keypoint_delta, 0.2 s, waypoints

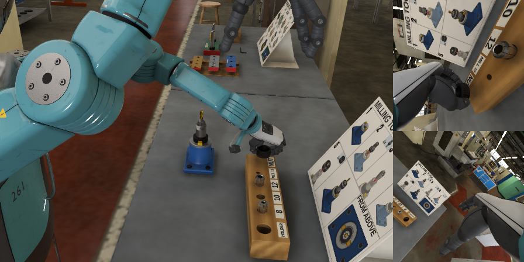R 105 161 559, 0 100 0, 100 0 2, 96, tips 15 -12 123, 21 106 124, 4 106 125. L 215 603 1008, -1 84 54, -100 0 -1, 36, tips 15 -21 124, 21 -72 125, 4 -72 125. Base. Camera 691, 1 48 88, 100 -3 0

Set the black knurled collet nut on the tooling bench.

R500500500 L497496499514502497485502497t501482496i500510498m500507498
